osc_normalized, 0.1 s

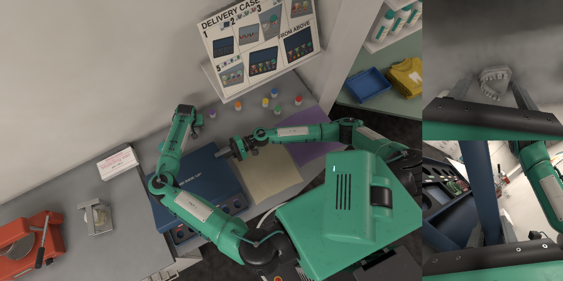R 498 211 110, 1 100 0, 49 0 87, 32. L 725 243 20, 8 -3 -100, 34 94 0, 80. Base. Camera 56 272 1365, 39 -5 -92, -43 -89 -14

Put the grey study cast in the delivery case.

[0.000, 0.000, 0.000, 0.000, 0.000, 0.000, 0.47, 0.000, 0.000, 0.000, 0.000, 0.000, 0.000, -0.45, 0.000, 0.000, 0.000]
